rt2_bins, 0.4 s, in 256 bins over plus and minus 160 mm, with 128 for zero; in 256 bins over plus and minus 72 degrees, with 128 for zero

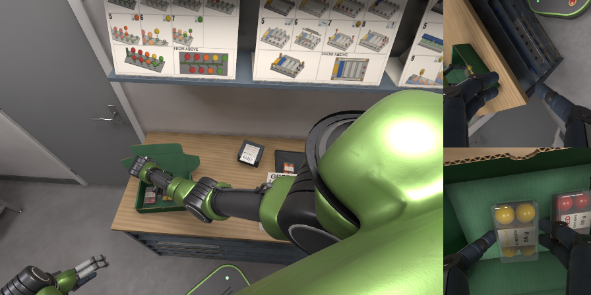R 573 -75 935, 3 4 -100, 56 83 5, 54, tips 0 -36 145, 12 35 146, -12 35 146. L 404 256 1035, 14 -56 -82, -5 82 -57, 50, tips 0 34 145, 12 -33 146, -12 -33 146. Base. Head -36 53. Camera 95 -43 1832, 48 -35 -80, -59 -81 0

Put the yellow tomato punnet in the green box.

0 128 128 115 128 130 128 175 128 121 129 128 133 129 128 134 129 128 128 128 128 128 128 153 128 128 128 128 128 128 128 128 128 128 128 128 128 128
